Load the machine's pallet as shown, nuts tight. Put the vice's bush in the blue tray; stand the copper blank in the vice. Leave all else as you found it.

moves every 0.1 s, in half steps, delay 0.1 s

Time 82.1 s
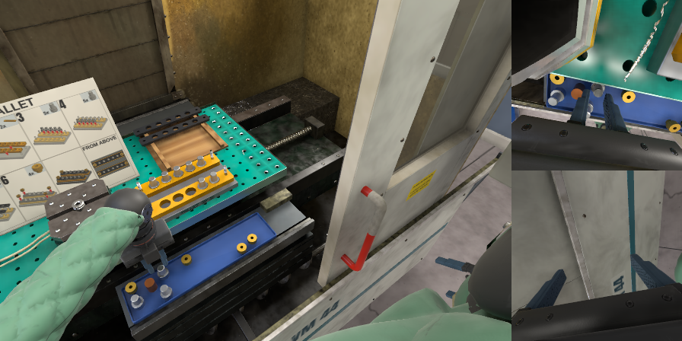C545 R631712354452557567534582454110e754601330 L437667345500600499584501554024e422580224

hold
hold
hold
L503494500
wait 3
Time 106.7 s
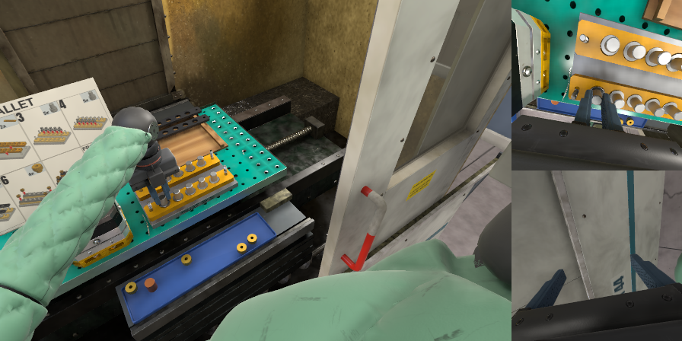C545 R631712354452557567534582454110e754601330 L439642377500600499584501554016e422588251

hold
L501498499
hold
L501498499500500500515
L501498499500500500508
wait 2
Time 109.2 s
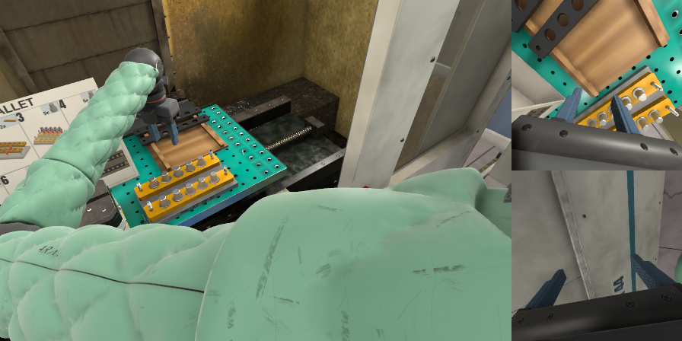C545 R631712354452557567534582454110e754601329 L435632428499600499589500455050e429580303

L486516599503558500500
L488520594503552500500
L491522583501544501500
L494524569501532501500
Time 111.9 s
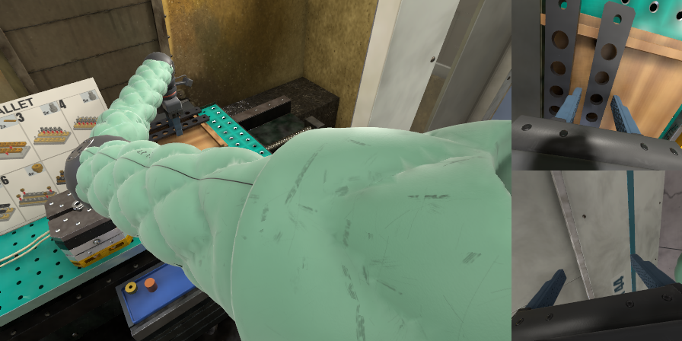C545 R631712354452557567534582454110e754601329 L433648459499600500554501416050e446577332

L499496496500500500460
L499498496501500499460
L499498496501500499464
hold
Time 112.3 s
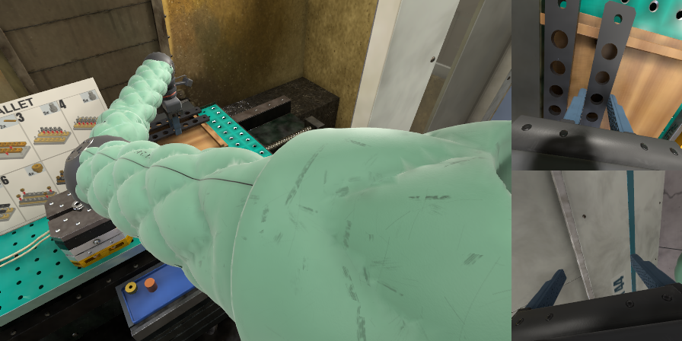C545 R631712354452557567534582454110e754601329 L433648459499600500554501416036e446577332

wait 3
L499484496
L499468493
L503438483501500501500
L511414468
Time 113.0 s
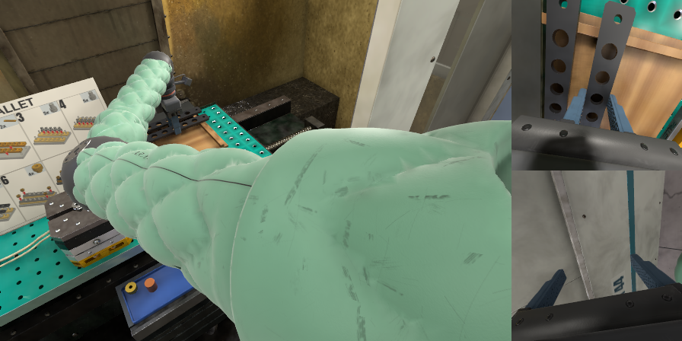C545 R631712354452557567534582454110e754601329 L432645458499600500554501416036e443576330

L515404444
L519414424e452484441
L521424409e449488429
L521436403e454492425
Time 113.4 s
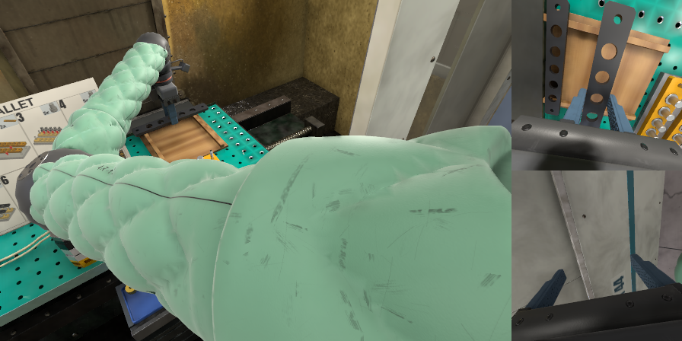C545 R631712354452557567534582454110e754600329 L436628446498600501554502416036e431573315

L521454397e458498418
L524466392e462500414
L524484389e468506412
L525504387e472510410
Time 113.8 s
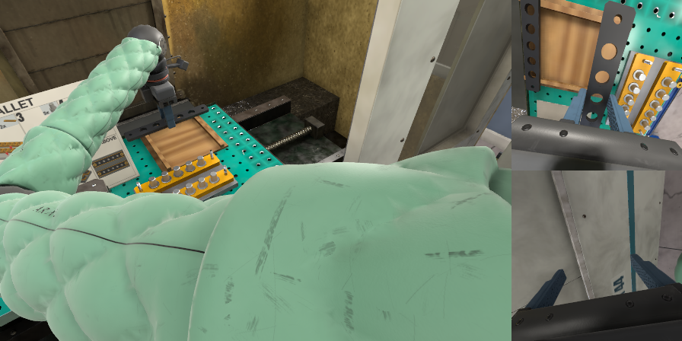C545 R631712354452557567534582454110e754600329 L440620425498600501554502416036e422573295

L521532400e482516420
L519552416499500499500e492520433
L513560444e501522458
L508554470e505520482
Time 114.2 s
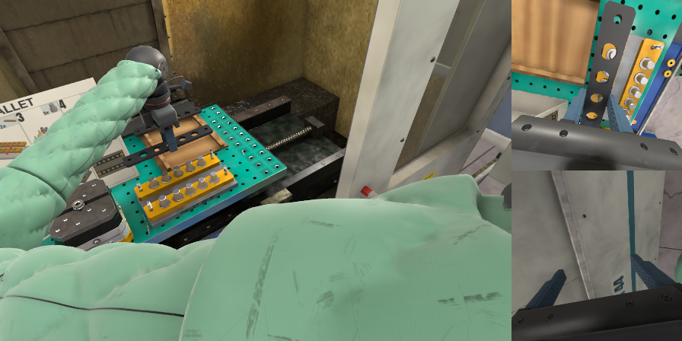C545 R631712354452557567534582454110e754601329 L444626407499600501554501416036e419575282

L505538487
L504524496
hold
L503498497
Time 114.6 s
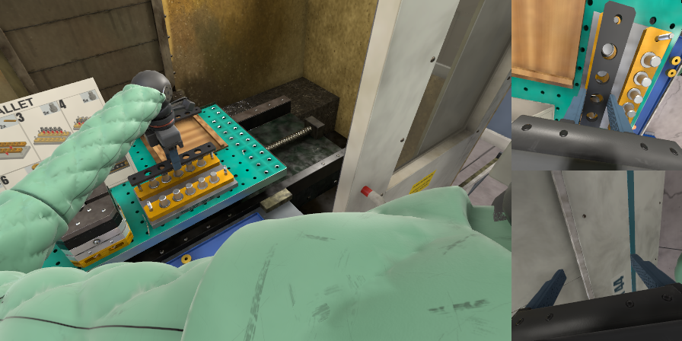C545 R631712354452557567534582454110e754601330 L445636404499600500554501416036e420579278

hold
hold
hold
hold
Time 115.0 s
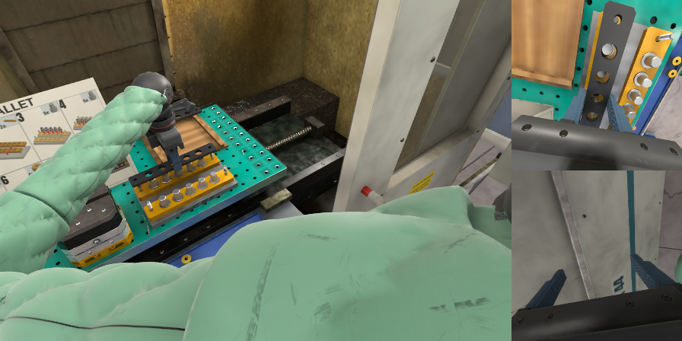C545 R631712354452557567534582454110e754601329 L445636403499600500554501416036e420579278

L501494501
L501492501
hold
hold
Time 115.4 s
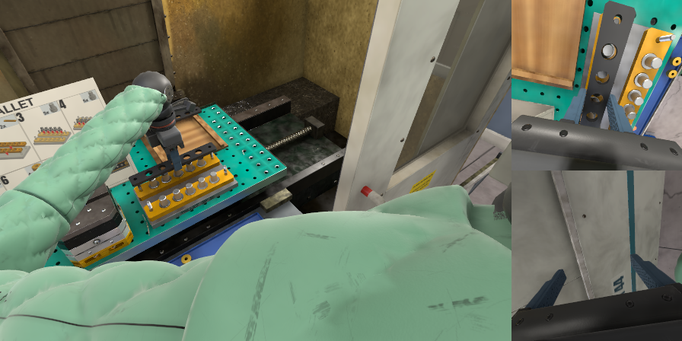C545 R631712354452557567534582454110e754601329 L445636404499600500554501416036e420579279

hold
L503496497
L503498497
L503504497
L503508497
L503514497
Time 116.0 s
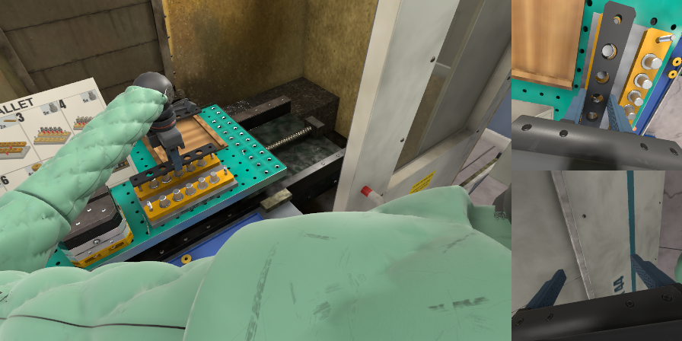C545 R631712354452557567534582454110e754601329 L445637404499600500554501416036e421579279

L500518497
L500524497
L501526499
L503520497
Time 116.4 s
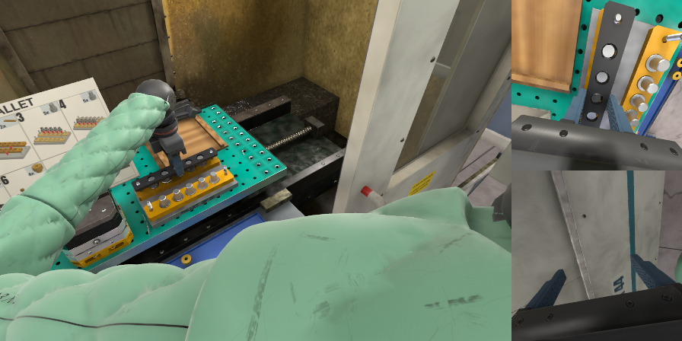C545 R631712354452557567534582454110e754601329 L445642404499600500554501416036e421581278

L501510499
L501502499
hold
hold
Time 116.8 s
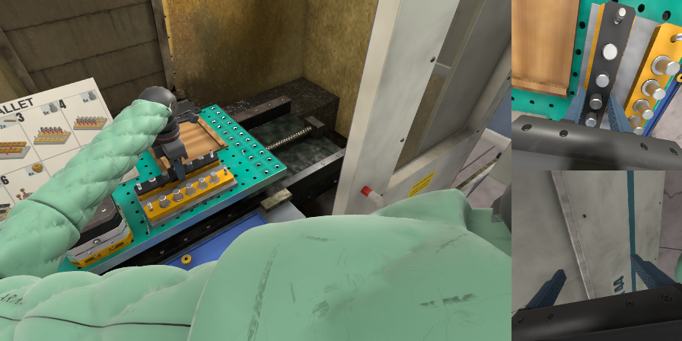C545 R631712354452557567534582454110e754601329 L446645404499600500554501416036e422582279

L501502499500500500514
L501502499500500500508
hold
hold
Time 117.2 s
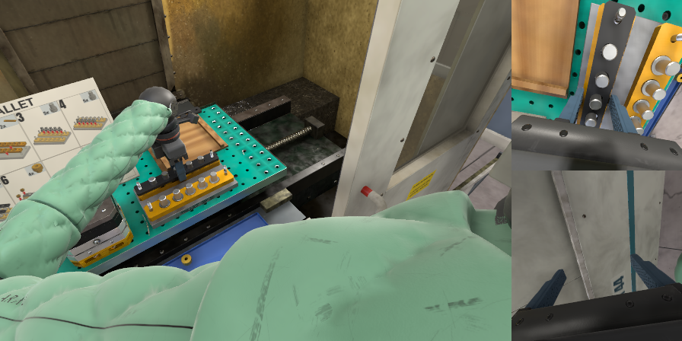C545 R631712354452557567534582454110e754601329 L446646404499600500554501416044e422582279

L500498497
L499486499
L497470503
L494450520
L491442539
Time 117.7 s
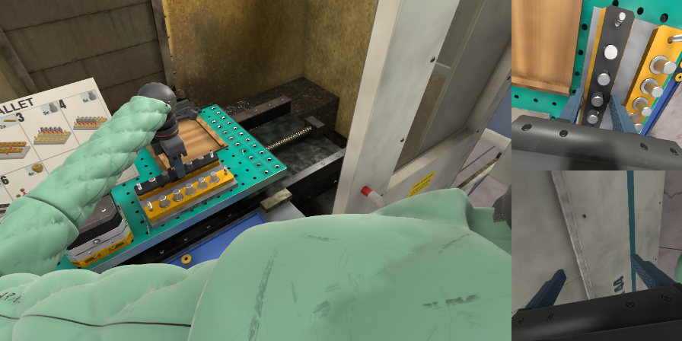C545 R631712354452557567534582454110e754601329 L445641406499600500554501416044e422581280

L483448569
L474464594500500500506
L469482604
L465492608
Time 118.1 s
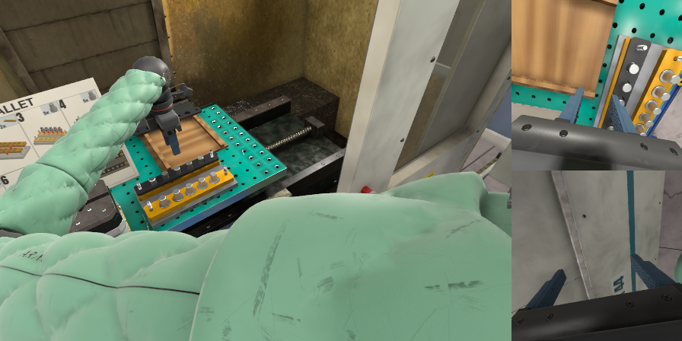C545 R631712354452557567534582454110e754601330 L440633423500600500554500416049e425578297

L462496608e541482613
L461500609e548478617
L459506608e557478620
L464514604e568478623
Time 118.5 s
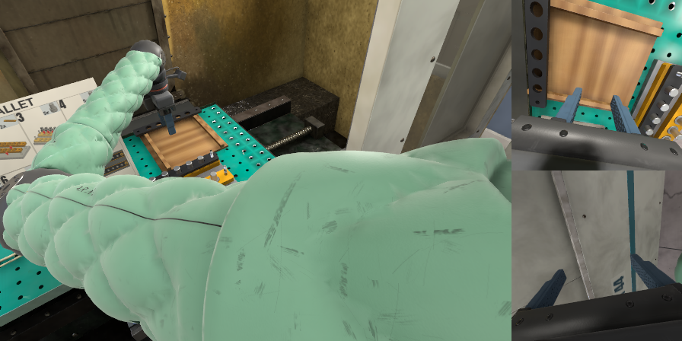C545 R631712354452557567534582454110e754601329 L433634444500600500554500416050e432575313

L466516601
L469516593
L476520576
L479518559
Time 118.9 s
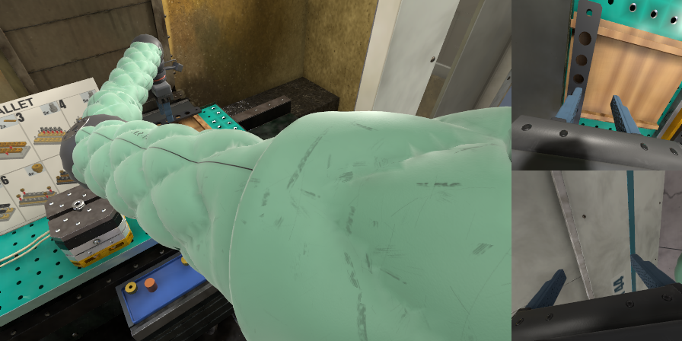C545 R631712354452557567534582454110e754601329 L426638467500600500554500416050e450569342

L486514535
L491510517
hold
hold
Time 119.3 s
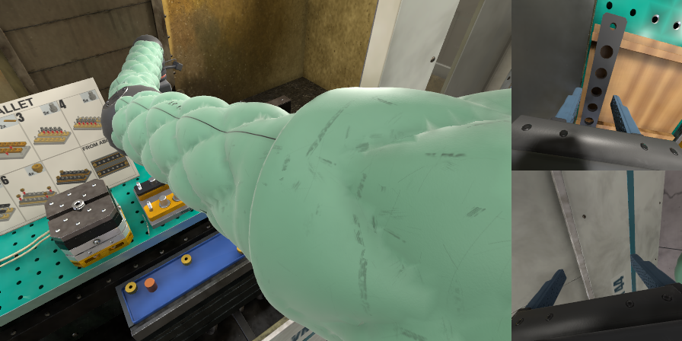C545 R631712354452557567534582454110e754601329 L424641472499600500554500416050e457566350

hold
hold
hold
hold
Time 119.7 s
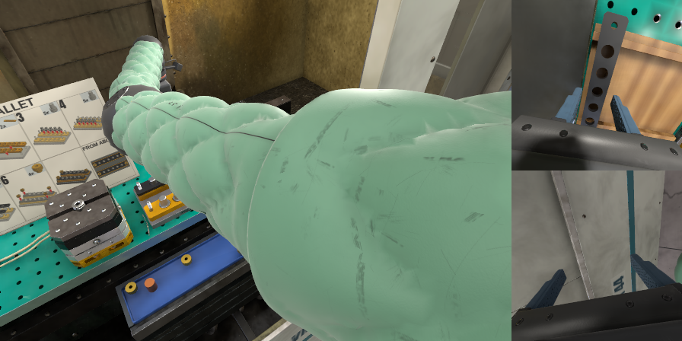C545 R631712354452557567534582454110e754601329 L424641472499600500554501416050e457566350

hold
L502496493
hold
hold
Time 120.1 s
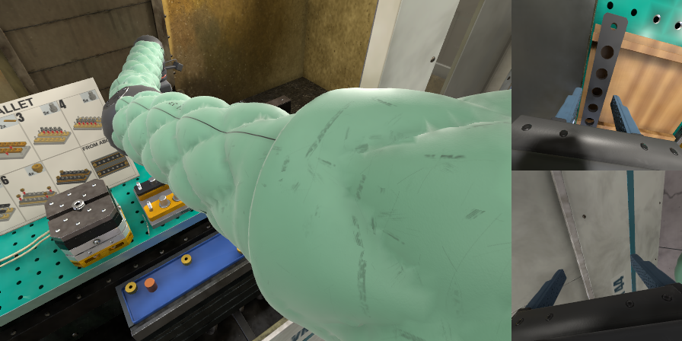C545 R631712354452557567534582454110e754601329 L424641472499600500554501416050e457566350

hold
hold
L500504494
L500512494
L500524494
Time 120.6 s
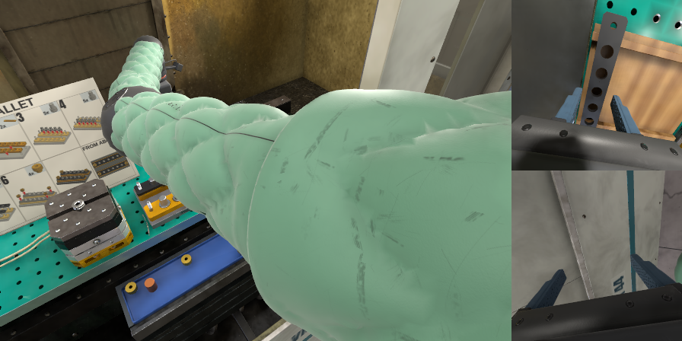C545 R631712354452557567534582454110e754601329 L424642472499600500554501416050e457567350

L502526496
L500524494
L499512493
L499504493
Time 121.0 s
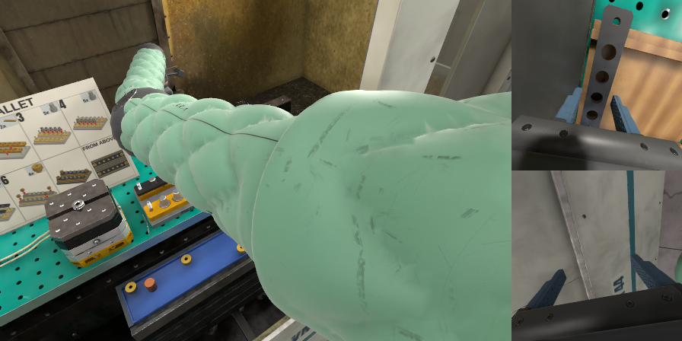C545 R631712354452557567534582454110e754601329 L424648472499600500554501416050e460568351

L500498494
hold
L502496496500500500460
L502496496500500500460
